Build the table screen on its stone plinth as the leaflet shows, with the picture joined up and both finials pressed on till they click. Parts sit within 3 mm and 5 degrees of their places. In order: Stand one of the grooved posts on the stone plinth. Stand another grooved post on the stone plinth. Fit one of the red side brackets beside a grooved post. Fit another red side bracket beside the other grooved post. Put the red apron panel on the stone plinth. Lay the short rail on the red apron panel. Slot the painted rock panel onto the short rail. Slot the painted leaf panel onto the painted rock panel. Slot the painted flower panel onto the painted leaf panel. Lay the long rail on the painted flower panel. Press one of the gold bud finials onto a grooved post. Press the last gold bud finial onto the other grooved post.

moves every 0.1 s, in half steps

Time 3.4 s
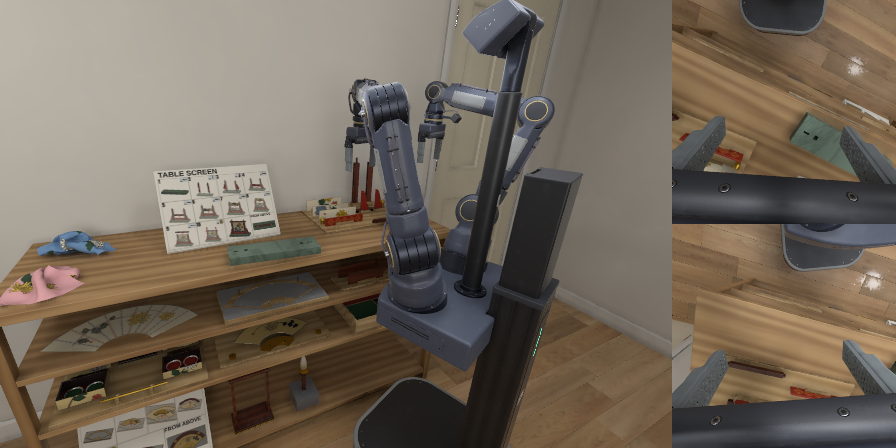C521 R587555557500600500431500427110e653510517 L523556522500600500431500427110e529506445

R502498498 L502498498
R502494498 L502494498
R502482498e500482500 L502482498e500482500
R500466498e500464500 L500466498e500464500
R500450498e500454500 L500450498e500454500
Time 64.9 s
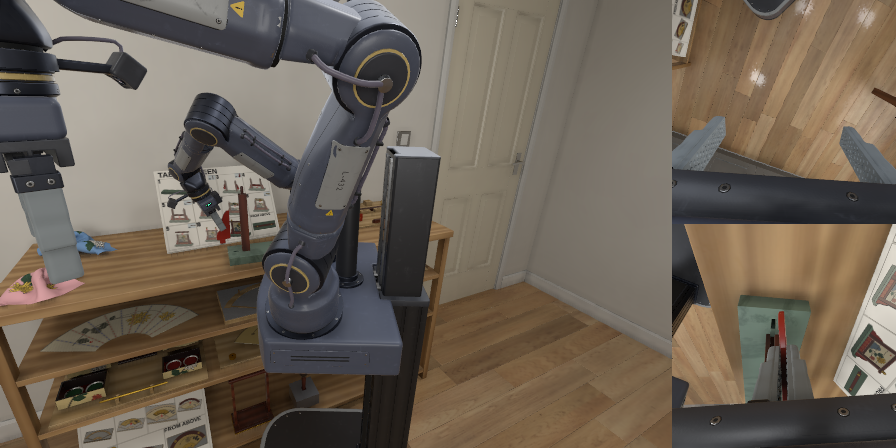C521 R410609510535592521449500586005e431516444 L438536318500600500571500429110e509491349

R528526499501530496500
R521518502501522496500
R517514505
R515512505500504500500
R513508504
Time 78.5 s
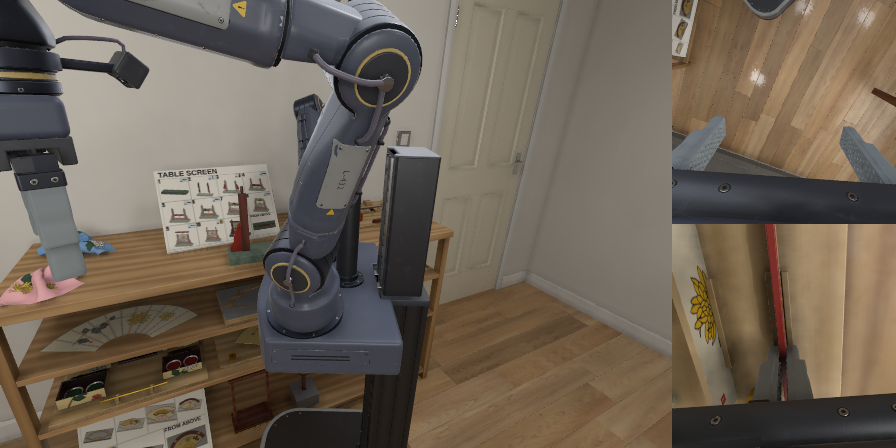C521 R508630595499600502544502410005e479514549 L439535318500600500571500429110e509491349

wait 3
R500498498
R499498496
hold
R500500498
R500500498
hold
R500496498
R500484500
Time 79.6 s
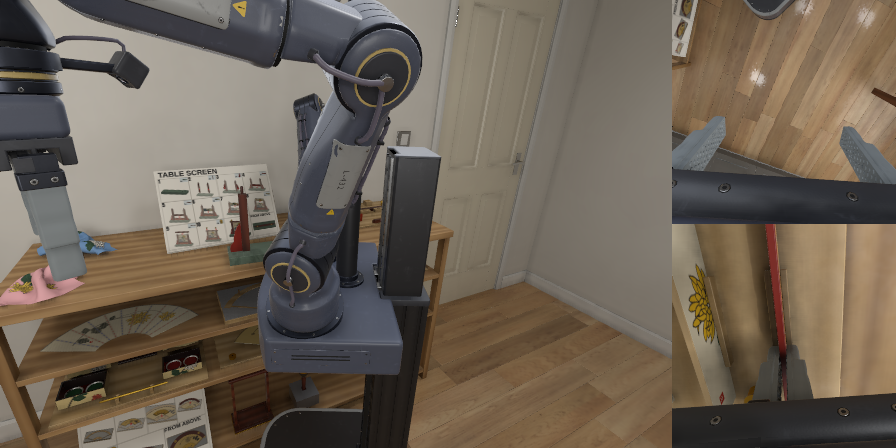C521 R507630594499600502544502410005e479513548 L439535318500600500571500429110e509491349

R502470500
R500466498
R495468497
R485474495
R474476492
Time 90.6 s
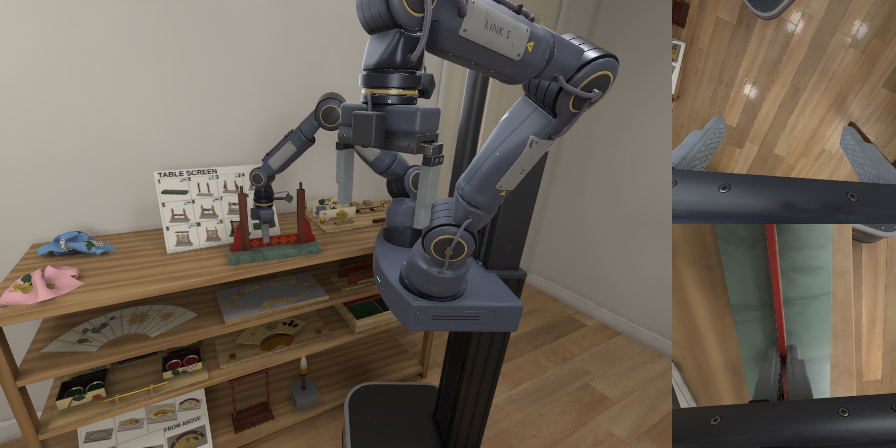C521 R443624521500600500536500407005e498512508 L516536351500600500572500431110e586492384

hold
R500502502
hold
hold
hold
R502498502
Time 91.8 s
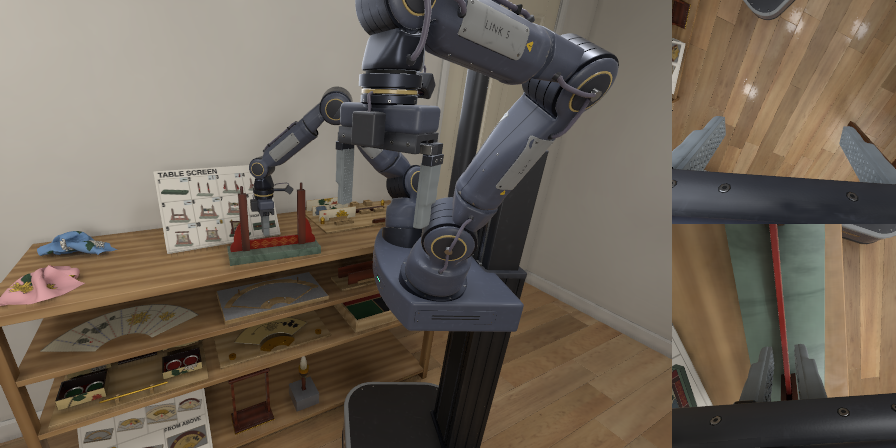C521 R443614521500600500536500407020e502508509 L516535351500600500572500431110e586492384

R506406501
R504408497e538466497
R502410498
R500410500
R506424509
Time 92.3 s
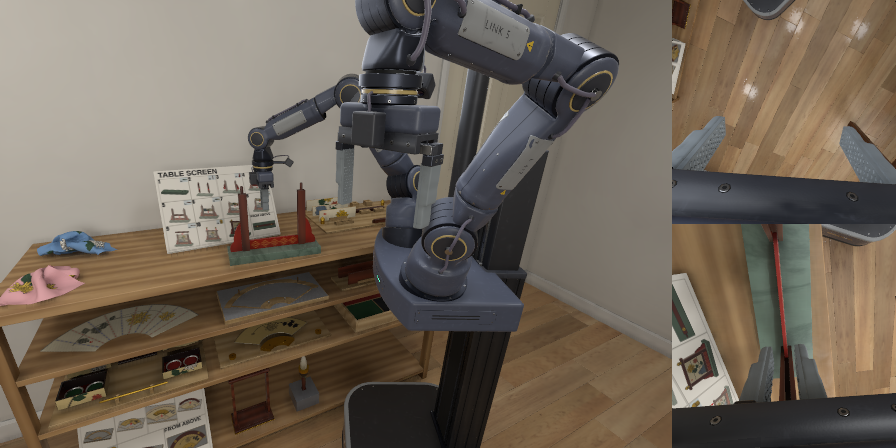C521 R443591521500600500536500407020e512499509 L516536351500600500572500431110e586492384

R514440522500500500516
R533464547500498500500
R551482570
R564502584500498500500
R570516587500498500500e536480540
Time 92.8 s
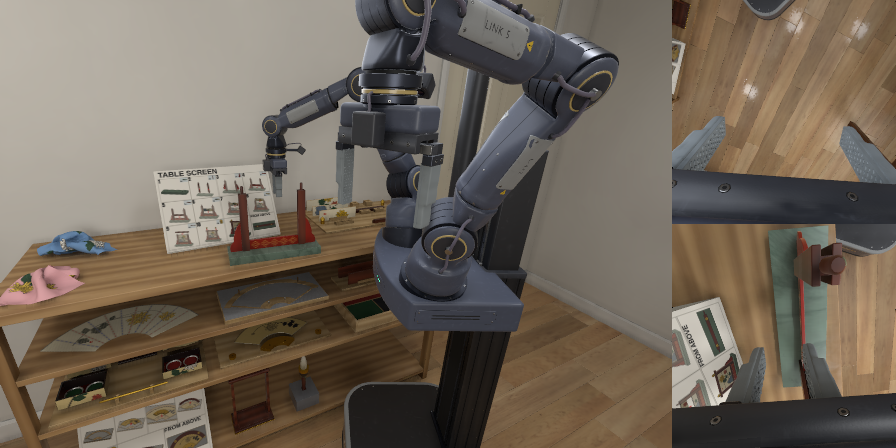C521 R454585535500600500537500407036e521492518 L516535351500600500572500431110e585491384

R574528584
R578532584500498500500
R579532579500496500500
R581532579
R581536577502498498500
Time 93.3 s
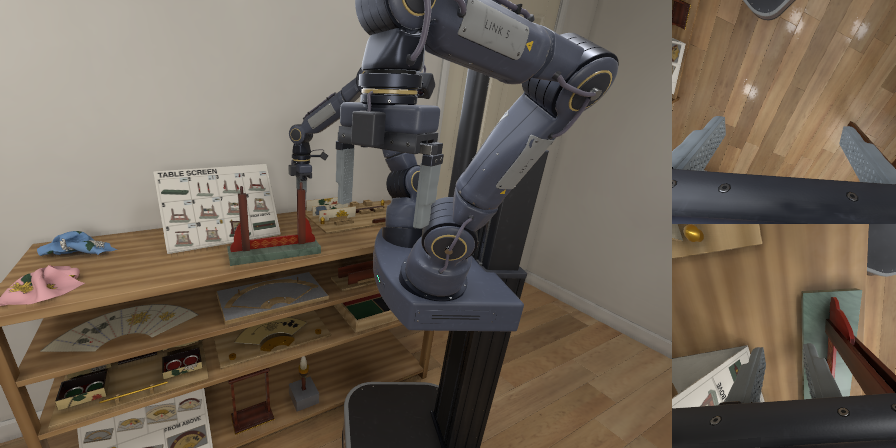C521 R473593556500600500539500408036e530489529 L516535352500600500572500431110e585491384

R580542575502498498500
R580544571
R582542571500498500500
R586538570
R590538569500498500500e514504532
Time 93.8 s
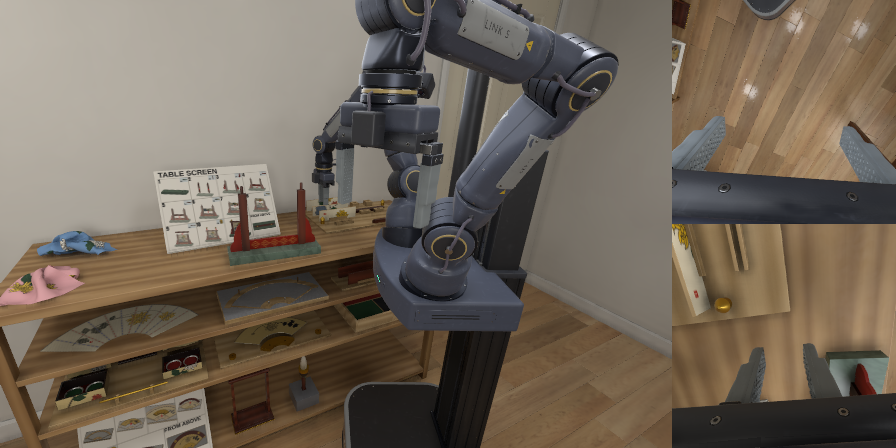C521 R493604574501600500541500409036e534489539 L516535352500600500572500431110e585491384

R589536565502496500500
R590538563
R590538559500498502500
R593538556
R593532556500498500500
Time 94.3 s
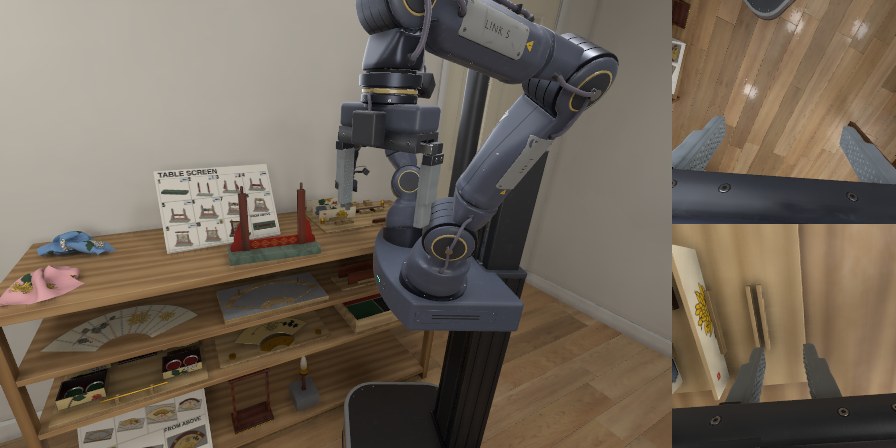C521 R516614590500600500543500410036e537492548 L516535352500600500572500431110e585491384

R595528554
R597522554
R597516552500498500500
R602508549
R608502546502498502500
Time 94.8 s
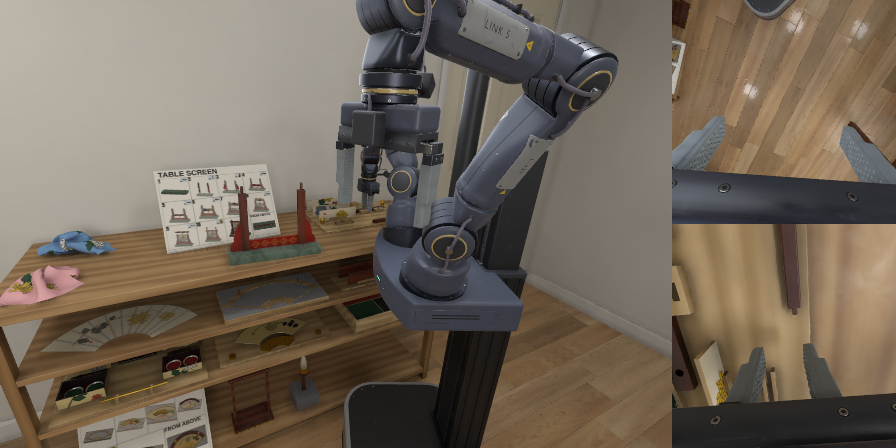C521 R541619604500600500544500410036e541496559 L516535352500600500572500431110e585491384

R606494538e523508524
R601490533500498500500
R573488522
R549490512
R521494504
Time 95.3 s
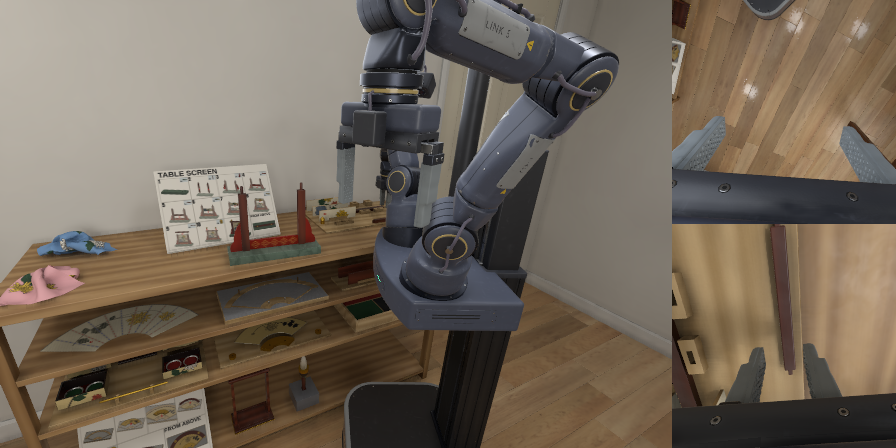C521 R560617610500600500545500411036e546497563 L516535352500600500572500431110e585491384

hold
hold
hold
hold
R502498498
R502510498
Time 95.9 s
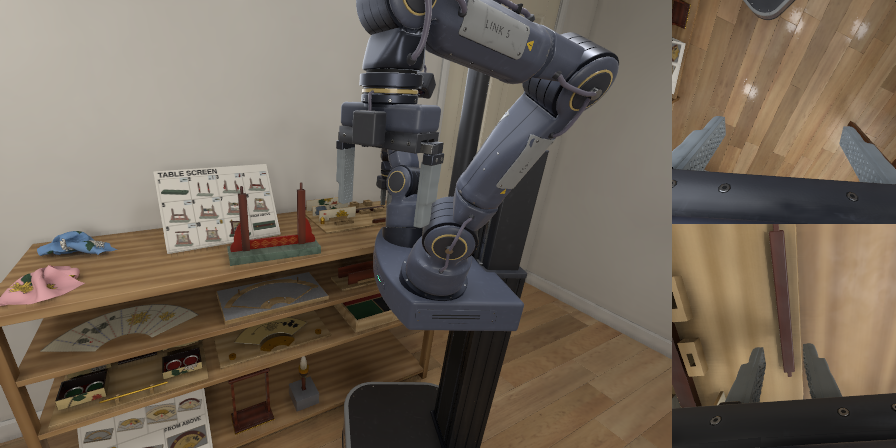C521 R561617610500600500545500411036e546497563 L516535352500600500572500431110e585491384

R502532500
R502552500
R500560498
R498560498
R498550498
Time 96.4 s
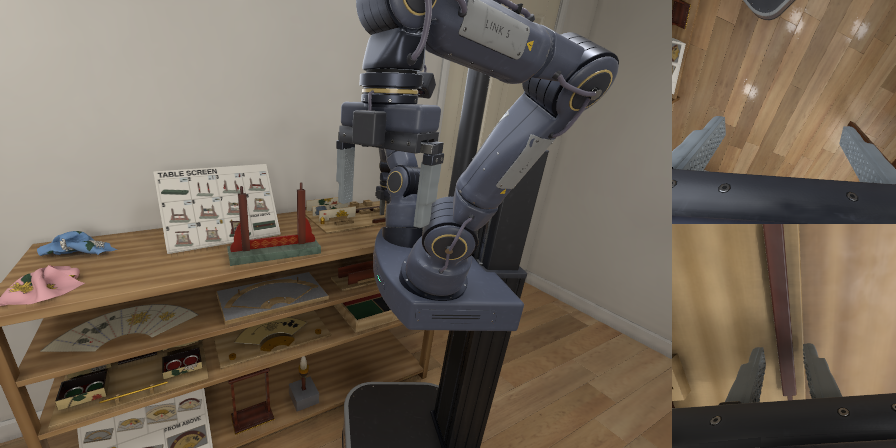C521 R560630610500600500545500411036e543504571 L516535352500600500572500431110e585491384

R500534498
R502520498
R504510497
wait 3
R500498500500500500464
hold
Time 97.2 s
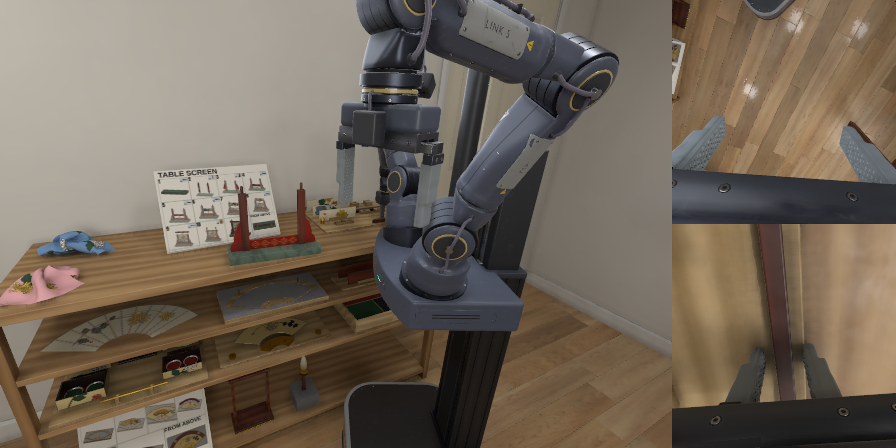C521 R561634609500600500545500411036e543507575 L516535352500600500572500431110e585491384

hold
hold
hold
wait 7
R500500498
R499500496
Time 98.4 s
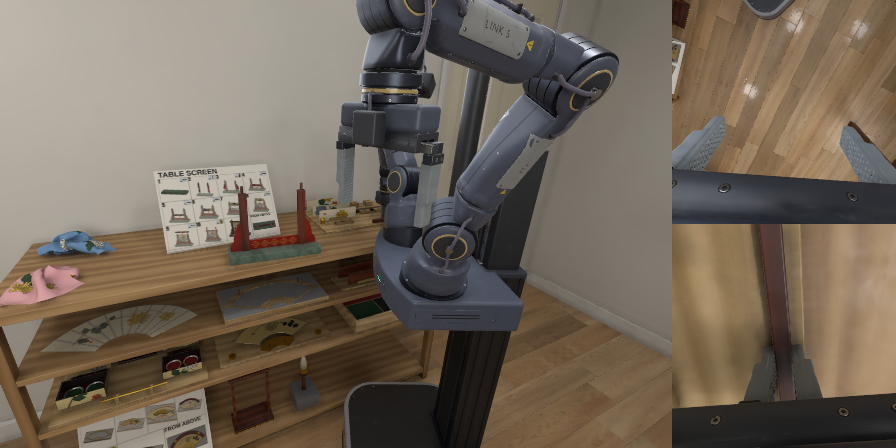C521 R561634609500600500545500411015e543507575 L516535352500600500572500431110e585491384

hold
hold
hold
R500484500
R496466499
R480454491
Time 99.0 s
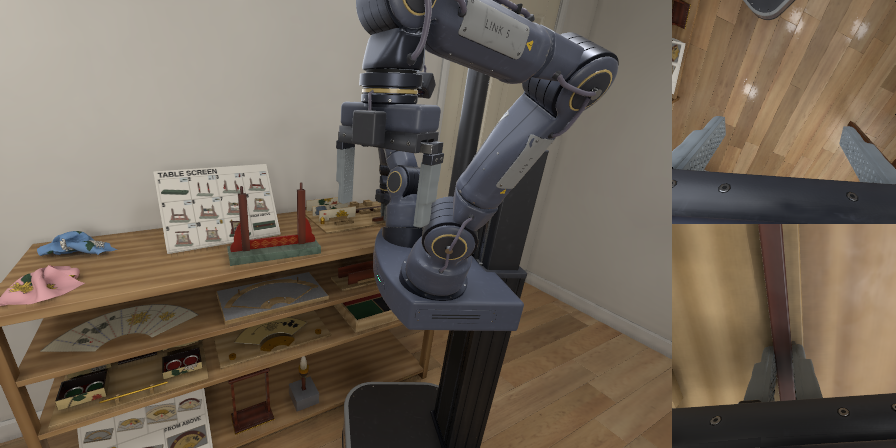C521 R560631609500600500545500411015e543505573 L516535352500600500572500431110e585491384

R458452483
R430460470502502498500
R406470460
R396474450501502496500e467472441
R397470447503502495500
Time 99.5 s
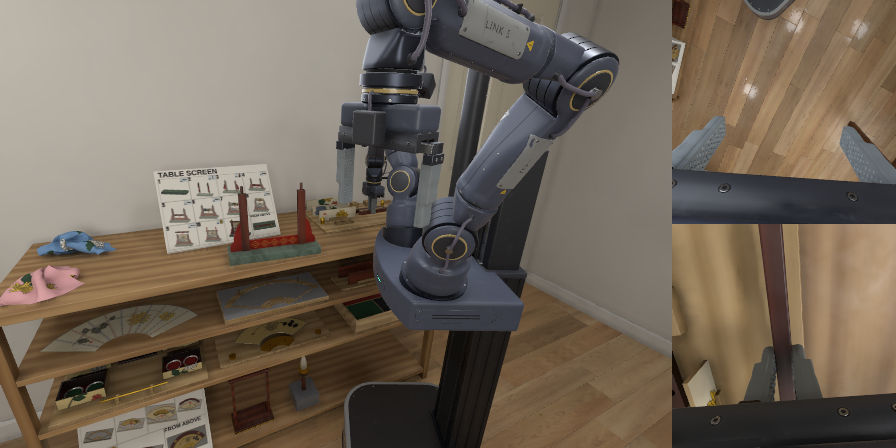C521 R542622601502600501544500410015e539496559 L516535352500600500572500431110e585491384

R398466443503502493500
R407464444503502493500
R411462445501502494500
R411458447501502496500e486484442
R415452446501502496500
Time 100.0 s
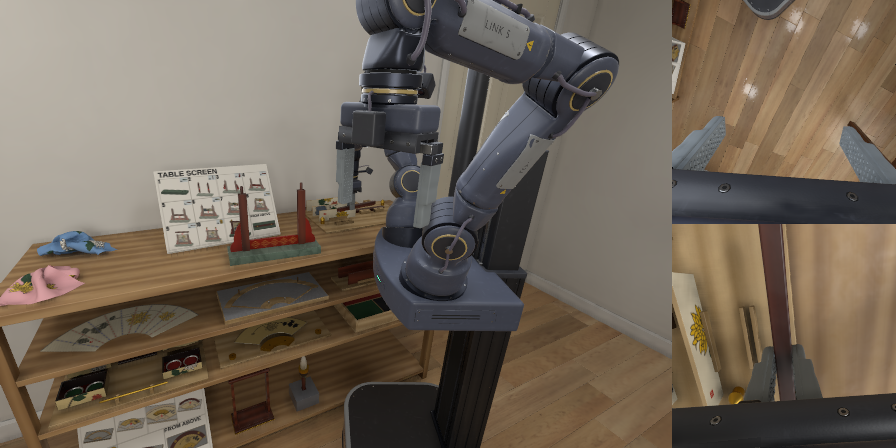C521 R518612587507600503542500409015e535491544 L516535352500600500572500431110e585491384

R416446442503502495500
R422440441
R424436438502502498500
R430436437
R432438435e507492460
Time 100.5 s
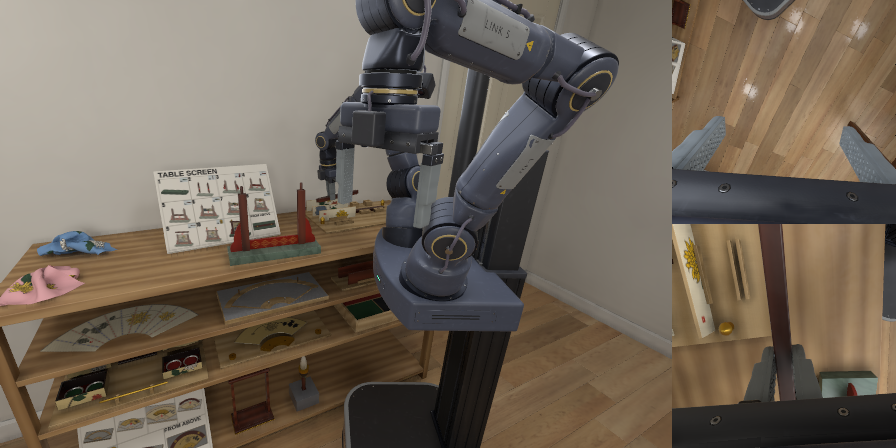C521 R498597571510599506541501409015e537487531 L516535352500600500572500431110e585491384

R430436437498502500500
R430436437496502503500
R433438435497502505500
R439440432497502507500
R436440428497502507500
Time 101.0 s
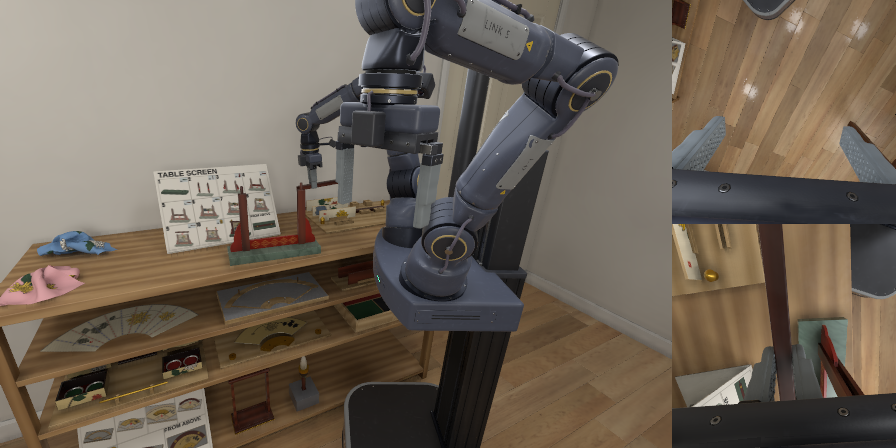C521 R480581554508600504539501408015e538485523 L516535352500600500572500431110e585491384

R434442426497502507500e485502462
R428446426497502507500
R424450426497502507500
R425456430495502507500
R423462431
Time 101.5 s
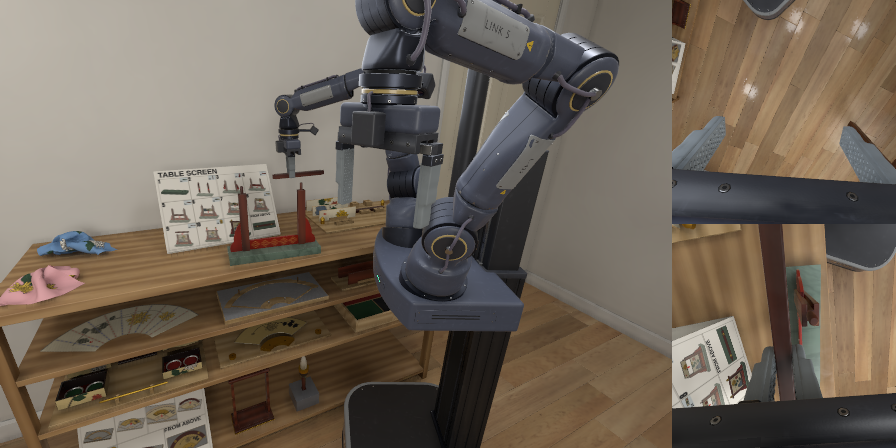C521 R462568535502600502538501407015e533487514 L516536351500600500572500431110e585491384

R421476431497502505500
R421490431499502504500
R436508446499502504500e449532462
R453522466
R477524486
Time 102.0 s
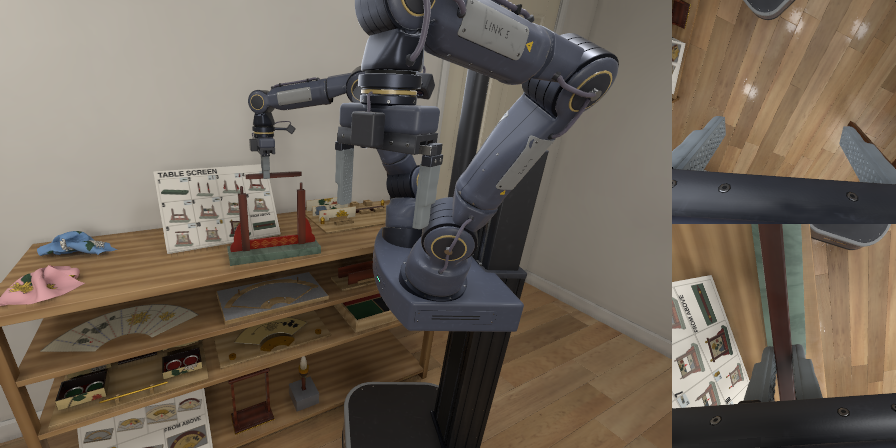C521 R444567520500600500536500407015e520494504 L515536351500600500572500431110e585492384

R491518497
R501512504
R503510504
hold
hold
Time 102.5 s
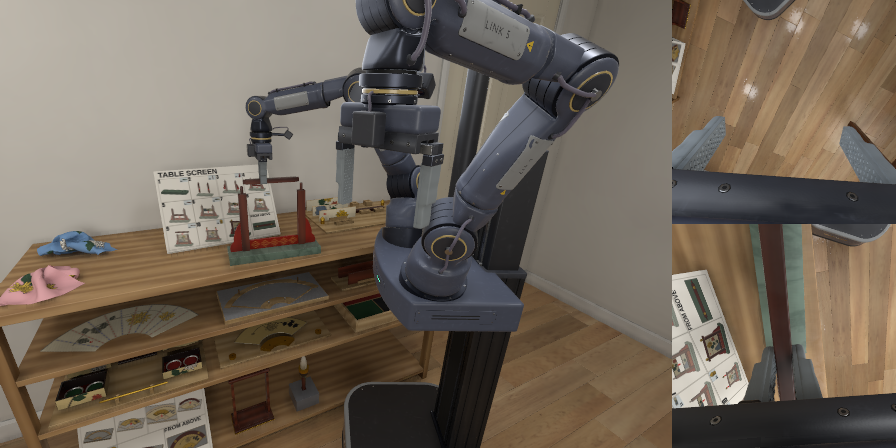C521 R443570520500600500536500407015e518495504 L516535351500600500572500431110e586492384

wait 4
R503498504
hold
hold
hold
R503504504
R503508506
R505512505
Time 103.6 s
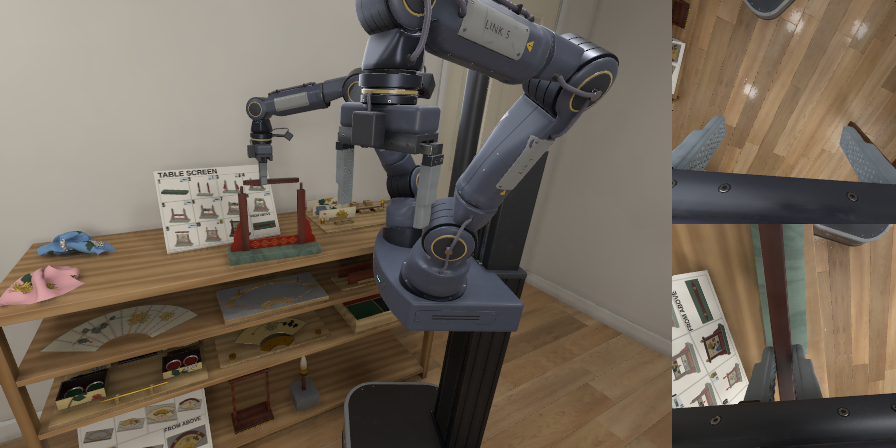C521 R443572520499600500536500407015e518495504 L516536351500600500572500431110e586492384

R505514503
R503518504
R501524504
R503522504
R502516502
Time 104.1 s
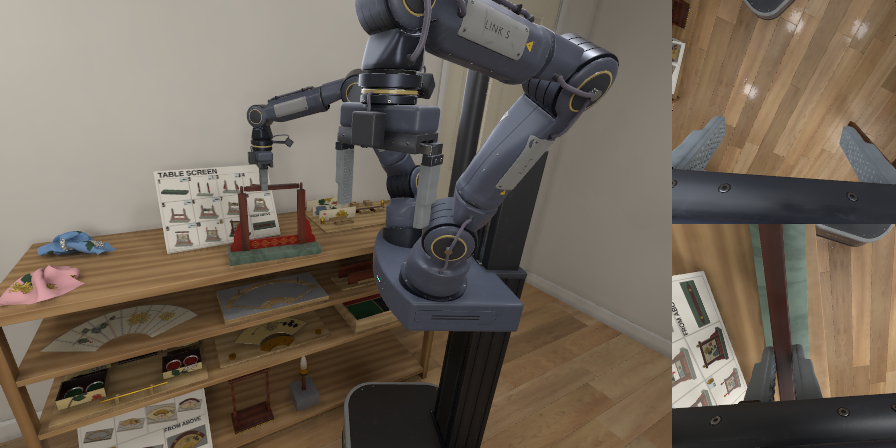C521 R443577521500600500536500407015e517496504 L516536351500600500572500431110e586492384

R502508502
R500508502
R500508502
R500512502
R501522504
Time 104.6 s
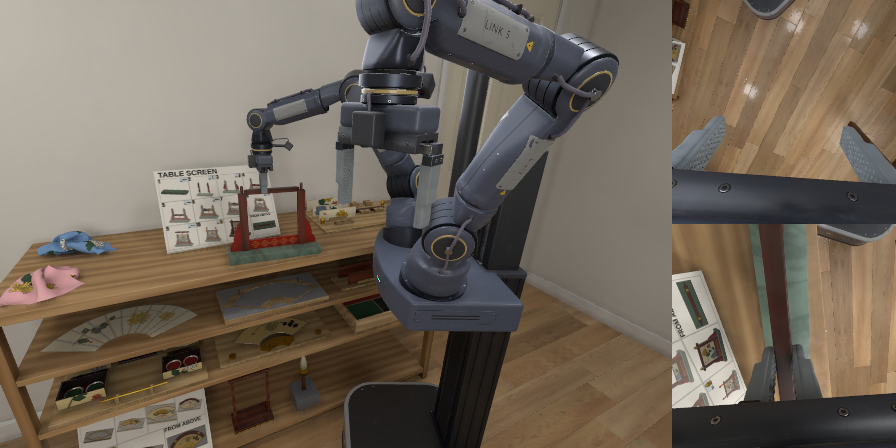C521 R443580521499600500536500407015e516497504 L516535351500600500572500431110e586492384

R501536504
R502550502
R504560499
R502564502e476520490
R502564502
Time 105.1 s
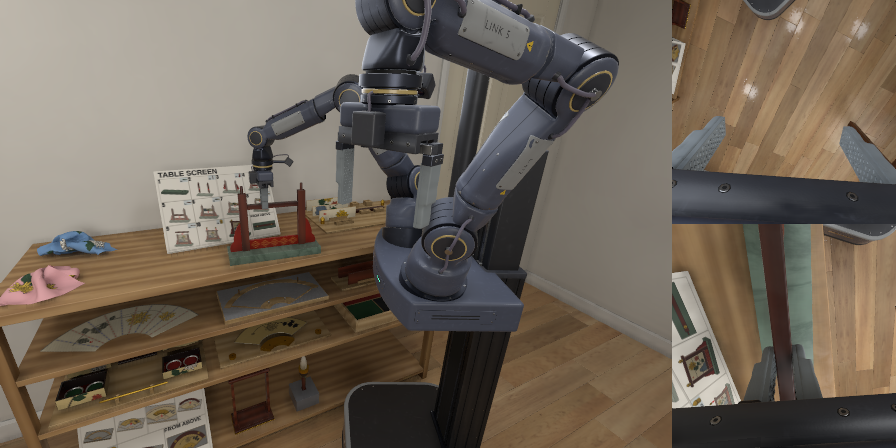C521 R443594521500600500536500407015e512500503 L516535351500600500572500431110e586492384

R502566502
R502564502498502500500
R502566502
R502566502
R502562500e472528491
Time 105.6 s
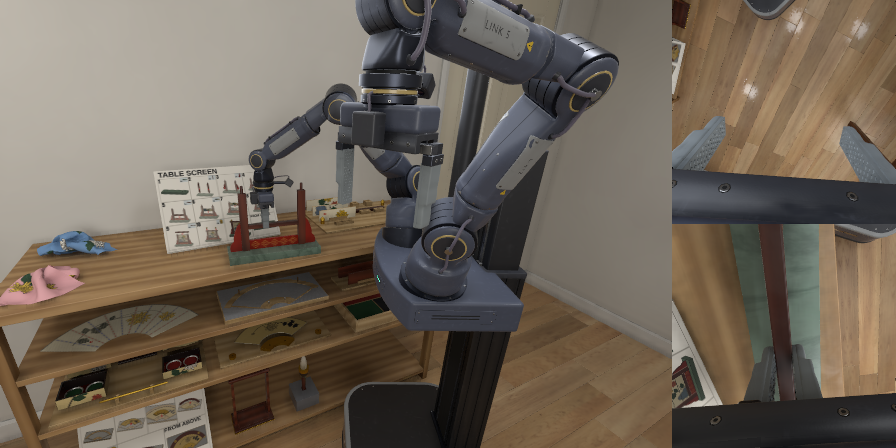C521 R443611521500600499535500406015e504506502 L516535351500600500572500431110e586492384

R502554500
R502542500
R502528500
R502514500
R502508502500500500515
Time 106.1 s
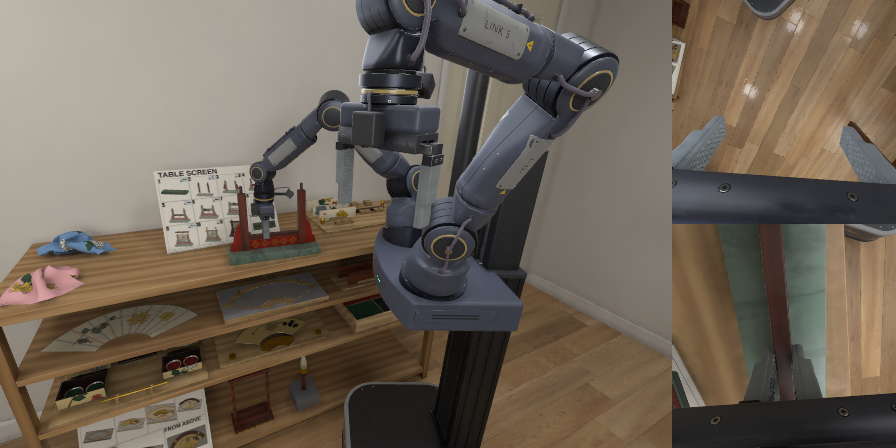C521 R443620520500600500535500407015e500511501 L516536351500600500572500431110e586491384

R500504502
hold
hold
hold
hold
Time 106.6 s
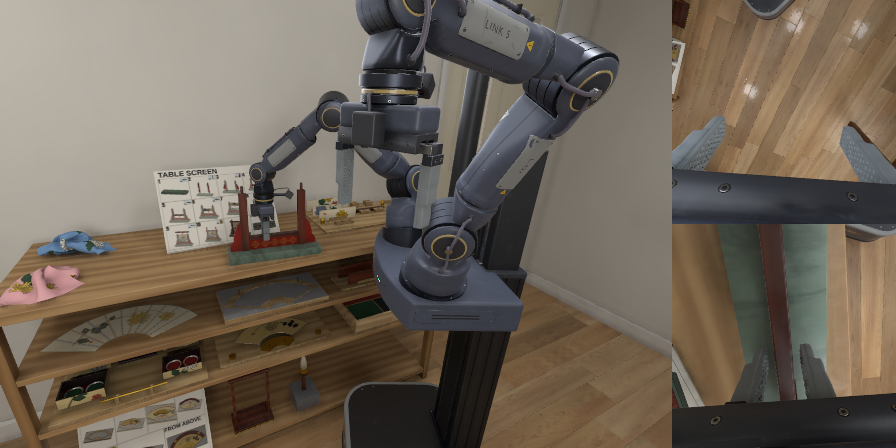C521 R442620520500600500535500407030e500511501 L516536351500600500572500431110e586491384

hold
hold
R502472502
R502444500
R502416500
R502406502
